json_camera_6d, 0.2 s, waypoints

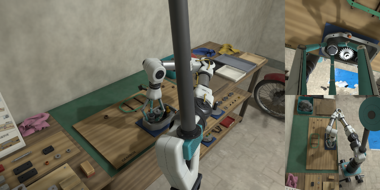R 51 126 1230, -5 83 56, 85 -26 46, 44, tips 0 -29 200, 25 14 199, -25 14 199. Base. Camera 872, 3 -83 -56
{"arm": {"position": [0.051, 0.126, 1.230], "rotation": [-0.527, -0.497, 0.689, 0.848, -0.257, 0.464], "gripper": 0.044, "thumb": [0.000, -0.029, 0.200], "index": [0.025, 0.014, 0.199], "middle": [-0.025, 0.014, 0.199]}, "base": [0.000, 0.000, 0.000]}

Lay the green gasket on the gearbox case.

{"arm": {"position": [0.051, 0.124, 1.229], "rotation": [-0.527, -0.497, 0.689, 0.848, -0.257, 0.464], "gripper": 0.046, "thumb": [0.000, -0.029, 0.200], "index": [0.025, 0.014, 0.199], "middle": [-0.026, 0.014, 0.199]}, "base": [0.000, 0.000, 0.000]}
